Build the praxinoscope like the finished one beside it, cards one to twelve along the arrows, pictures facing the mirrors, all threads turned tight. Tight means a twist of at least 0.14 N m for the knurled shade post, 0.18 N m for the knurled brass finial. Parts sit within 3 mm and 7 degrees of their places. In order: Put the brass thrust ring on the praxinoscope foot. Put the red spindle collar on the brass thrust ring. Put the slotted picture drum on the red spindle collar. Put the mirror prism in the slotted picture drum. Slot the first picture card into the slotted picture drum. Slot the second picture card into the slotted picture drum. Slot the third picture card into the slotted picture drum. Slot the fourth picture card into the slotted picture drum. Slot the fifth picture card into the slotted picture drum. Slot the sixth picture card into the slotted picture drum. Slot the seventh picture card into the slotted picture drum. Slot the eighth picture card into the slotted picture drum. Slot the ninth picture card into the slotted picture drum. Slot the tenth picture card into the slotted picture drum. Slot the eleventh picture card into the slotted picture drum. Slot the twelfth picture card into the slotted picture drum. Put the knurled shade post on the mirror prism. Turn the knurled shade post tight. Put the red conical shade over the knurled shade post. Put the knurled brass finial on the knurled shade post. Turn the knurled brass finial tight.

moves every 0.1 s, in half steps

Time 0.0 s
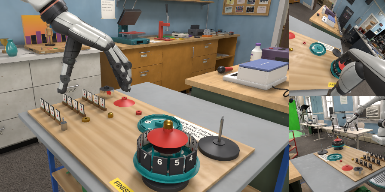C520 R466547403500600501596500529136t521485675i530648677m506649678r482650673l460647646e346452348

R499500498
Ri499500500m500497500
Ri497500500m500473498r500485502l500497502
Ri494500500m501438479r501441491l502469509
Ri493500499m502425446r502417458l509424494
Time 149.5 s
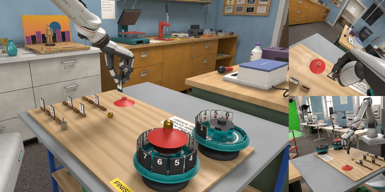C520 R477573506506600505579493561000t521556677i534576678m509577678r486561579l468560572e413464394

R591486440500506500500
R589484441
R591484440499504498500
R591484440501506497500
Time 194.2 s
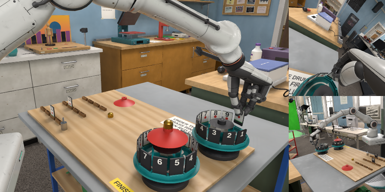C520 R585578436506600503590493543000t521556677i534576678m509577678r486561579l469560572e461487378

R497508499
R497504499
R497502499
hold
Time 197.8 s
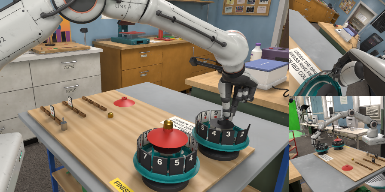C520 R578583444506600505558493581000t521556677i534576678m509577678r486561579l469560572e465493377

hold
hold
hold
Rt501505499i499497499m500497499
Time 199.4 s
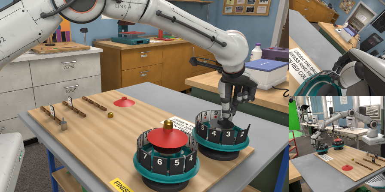C520 R578583444506600505558493581016t521548677i534585678m509585678r486556591l470556583e465493377

Rr500501502l500500501
R498482496
R499450498r500501502
R485434510
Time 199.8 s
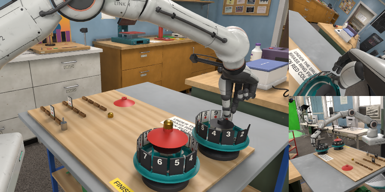C520 R578579444506600505558493581016t521548677i534585678m509585678r486557593l470556584e465492377

R457450534500502500500
R431474554500504500500
R418494564
R417506565500502500500
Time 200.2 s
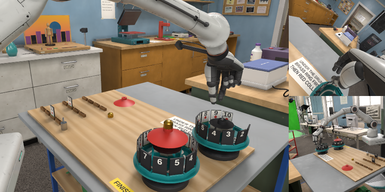C520 R565572454506600505560492580016t521548677i534585678m509585678r486557594l470556584e455482380

R416510568501504502500
R414510569
R415510566500502500500
R415510562500504500500
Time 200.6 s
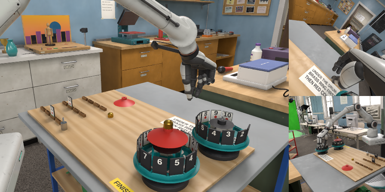C520 R547575469506600505562492578016t521548677i534585678m509585678r486557594l470556584e446475385

R408508561
R405508556500502500500
R404508549501504502500
R403510543
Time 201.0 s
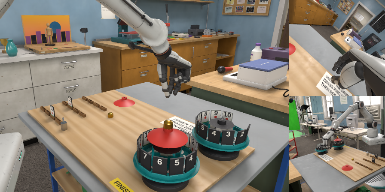C520 R526577482506600505564492576016t521548677i534585678m509585678r486557594l470556584e436471388

R398510537501502502500
R395508532500504500500
R399506523500504500500
R403506516501504502500
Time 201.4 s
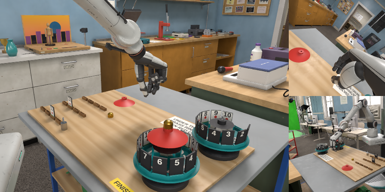C520 R504580490507600506566491575016t521548677i534585678m509585678r486557594l470556584e425466389

R403508509
R402506506499504503500
R401506499
R399508496501504502500
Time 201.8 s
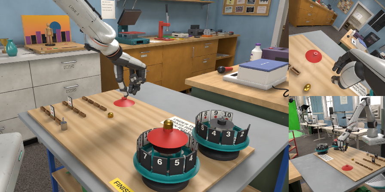C520 R483581491506600505568492573016t521548677i534585678m509585678r486557594l470556584e416462387

R394508491
R391508489498504501500
R391510489498504501500
R389510490499504503500
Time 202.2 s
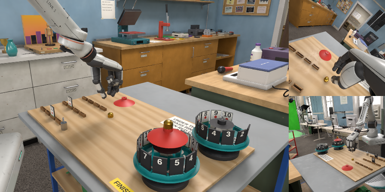C520 R459583490507600506570491571016t521548677i534585678m509585678r486557594l470556584e406458383

R393510490
R391510489499504503500
R391510489
R392508490498502501500
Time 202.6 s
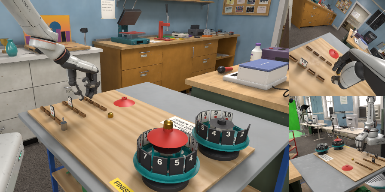C520 R435585488507600506572491569016t521548677i534585678m509585678r486557594l470556584e399456381

R392508490499504503500
R392508490499504503500
R393510490499504503500
R399514491
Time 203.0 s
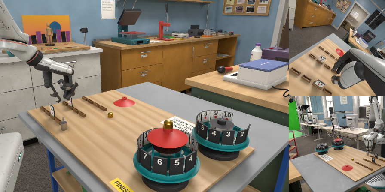C520 R411587486507600507574491567016t521548677i534585678m509585678r486557594l470556584e392456381

R431530493
R473546496
R496546497499502503500
R501532497
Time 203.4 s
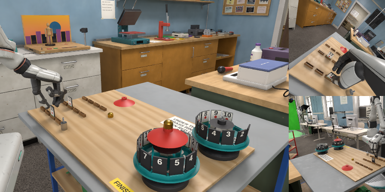C520 R402595486506600506575491566016t521548677i534585678m509585678r486557594l470556584e388458387

R501516497
R502508499
hold
hold
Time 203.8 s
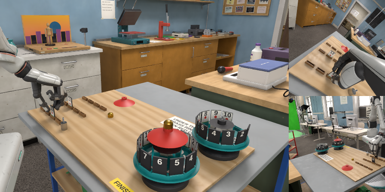C520 R402598486506600506575492566016t521547677i534585678m509585678r486557594l470556584e388459389

hold
hold
hold
R504500498
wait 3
Rt500506500i500495500m500494500
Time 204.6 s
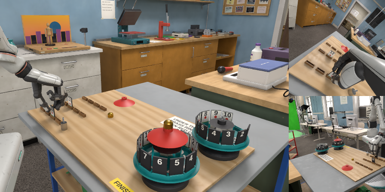C520 R402598486506600506575492566016t521547677i534585678m509585678r486557594l470556584e388459389

Ri500494500
Rt500507500i500494500m500494500
Rt500506499i500494499m499494499
Rt500506500i500494500m500494500
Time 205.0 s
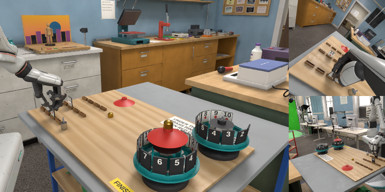C520 R402598486506600506575492566002t521555677i534578678m509578678r486557594l470556584e388459389

Rt500503499i500498499m500498499
Rt501507497i499498498m500498498r499500498l501500498
Rt501511496i498497498m499497497r500500496l501501496
R501492497m499496497r500500496
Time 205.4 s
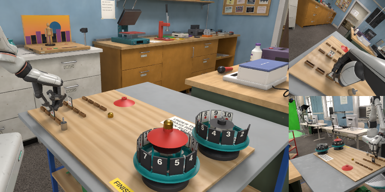C520 R402598486506600506575492566000t521556676i534577678m509577678r486557592l470556582e388459389

R501474497i499495499m499495498r500500496l501501496
R509458495r500500496l501501497
R531450491i499495498r500500496l500501497
R559456483498502501500r500501496l500500497
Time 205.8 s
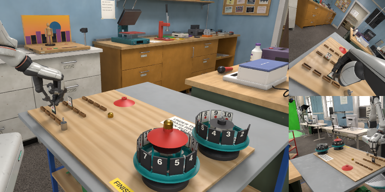C520 R405590485506600506575491566000t521556677i534577678m509577678r486557587l470558578e390457382

R583470478498504501500r500501496l500501497
R598480472500504500500
R606482470500504500500r499501497l500501497
R603480469500504500500
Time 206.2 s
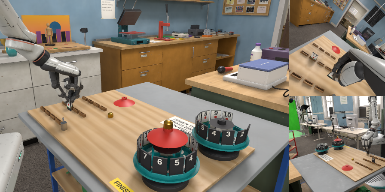C520 R426585479505600505576493564000t521556677i533577678m508577678r486558582l470559574e396454374

R603480469501506497500r499502498
R603480469501506497500
R604480471
R603480472499504498500r500502499
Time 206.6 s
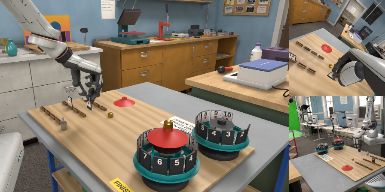C520 R448581473505600505578493562000t521556677i533577678m508577678r486559580l469559573e400453369

R604480471499506498500
R603480469501506497500
R602480470
R603478469501504497500
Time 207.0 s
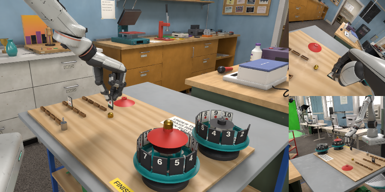C520 R471577467505600505580493559000t521556677i533577678m508577678r486561580l469559573e404453368

R604478471499506498500
R603478472499506498500
R604478471501504497500
R603478469501504497500
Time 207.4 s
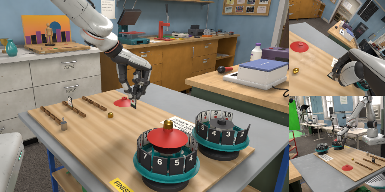C520 R495573461505600505582493557000t521556677i533577678m508577678r486561580l469559573e410454370

R603478469501506497500
R608478469499506498500
R607478468499504498500
R605478468501504497500
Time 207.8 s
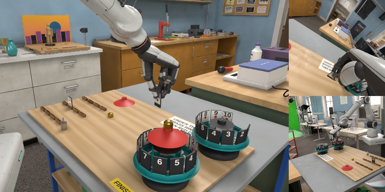C520 R518569454505600504584493554000t521556677i533577678m508577678r486561580l469559573e419457372

R602480470501504497500
R601480468499506498500
R603480468
R603480469501504497500
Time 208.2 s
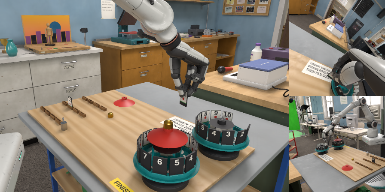C520 R541565448505600504586494551000t521556677i533577678m508577678r486561580l469559573e431462374

R603480469501506497500
R603480469
R600480471501504497500
R602482470501506497500
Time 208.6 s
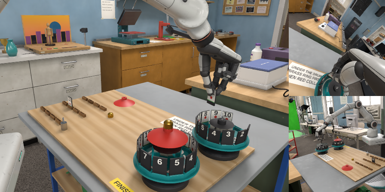C520 R564561442505600504587494549000t521556677i533577678m508577678r486561580l469559573e444471376

R602488470501506497500
R592508473
R561548482501504497500
R535574489
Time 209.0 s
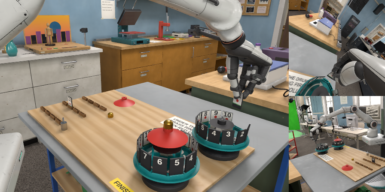C520 R583565436505600504589494546000t521556677i533577678m508577678r486561580l469559573e458483377

R512574496
R500556500
R494538501
R496520500
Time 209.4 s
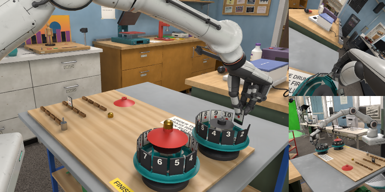C520 R585578436506600504589493545000t521556677i533577678m508577678r486561580l469559573e461487378

R497510499
R497506499
R497504499
hold
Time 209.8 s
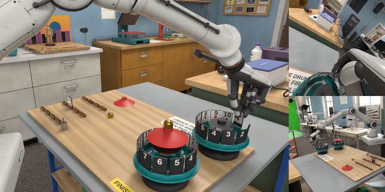C520 R585580436506600504589493545000t521556677i533577678m508577678r486561580l469559573e461488378

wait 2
Rt500509497
hold
R497496499
hold
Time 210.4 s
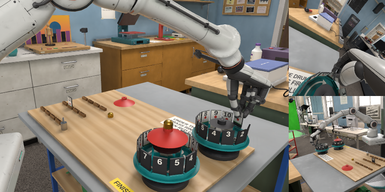C520 R585580436506600504589493545000t520556676i533577678m508577678r486561580l469559573e461488378

hold
R496498497
hold
hold
R499502498499500498500
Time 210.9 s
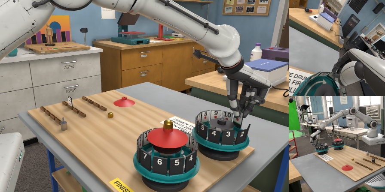C520 R584580436506600504589493545000t520556676i533577678m508577678r486561580l469559573e461487378

R497508499
R497514499499500498500
R499516498
R493512504500488500500
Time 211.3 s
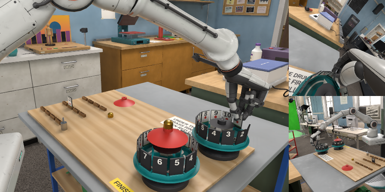C520 R584583436508600503589492545000t520556676i533577678m508577678r486561580l469559573e461488378

R489506513500474500500
R488498515502468499500
R486496516503466501500
R483496515503466501500
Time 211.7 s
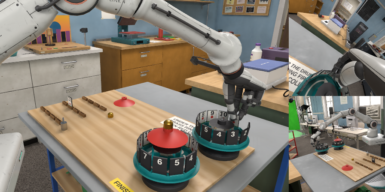C520 R582583439507600504577492564000t520556676i533577678m508577678r486561580l469559573e463490377

R481498516503466501500
R482498514501466502500
R481496512501466502500
R488496506503478501500
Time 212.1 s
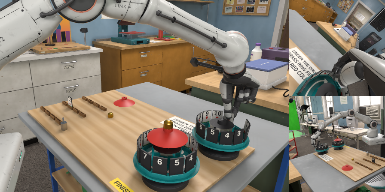C520 R578584443506600506558492581000t520556676i533577678m508577678r486561580l469559573e466493377

R494496501503492501500
R497496499
hold
hold
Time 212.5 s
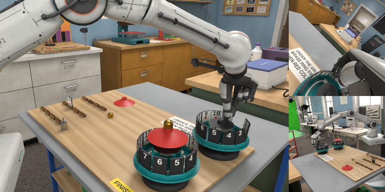C520 R578583443505600507555492583000t520556676i533577678m508577678r486561580l469559573e466494376

hold
hold
hold
hold
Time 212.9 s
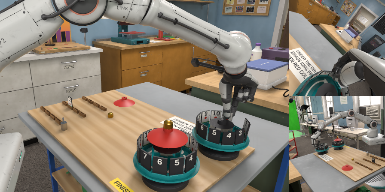C520 R578583443505600507555492583000t520556676i533577678m508577678r486561580l469559573e466494376

hold
hold
hold
hold
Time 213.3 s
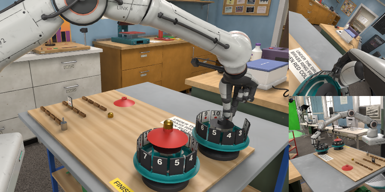C520 R578583443505600507555492583000t520556676i533577678m508577678r486561580l469559573e466494376

hold
hold
hold
hold
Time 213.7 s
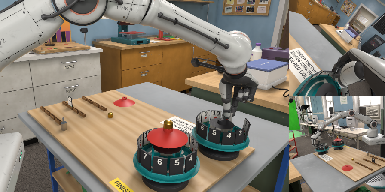C520 R578583443505600507555492583000t520556676i533577678m508577678r486561580l469559573e466494376

Rt500508497i499496499m500496498
Rt500503499i500499499m500498499
Rt500499500i500501500m500501500
Rt500499500
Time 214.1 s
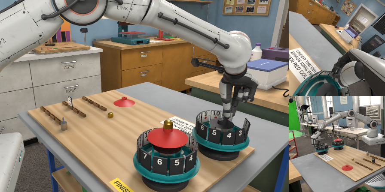C520 R578583443505600507555492583001t520555677i533578678m509577678r486561580l469559573e466494376

Rt500499500i500502500m500502500
Rt500498500i500502500m500503500
Rt500496500i500505500m500505500r500500501l500500501
Rt501494500i500505500m500506500r500498506l501498505
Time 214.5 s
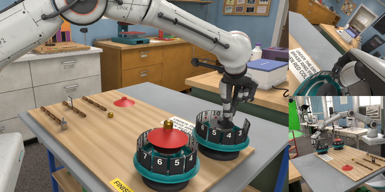C520 R578583444505600507555492583007t520552677i533581678m509581678r486561580l469559573e466494376

Ri500504500r500498505l500498504
Rr500496506l501498507
Rr500497505l501499506
Rr500498505l501499506
